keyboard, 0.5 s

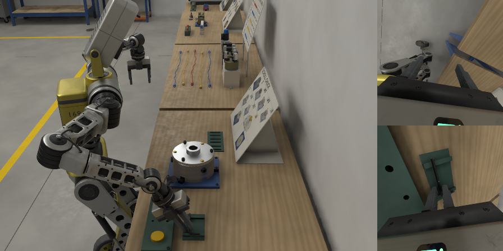R -26 888 937, 50 87 -2, 87 -50 -3, 13. L -260 748 1821, 0 100 0, 98 0 17, 80. Base. Camera 912, -1 48 87, 100 2 0

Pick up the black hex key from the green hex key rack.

R> d1 r1 x13
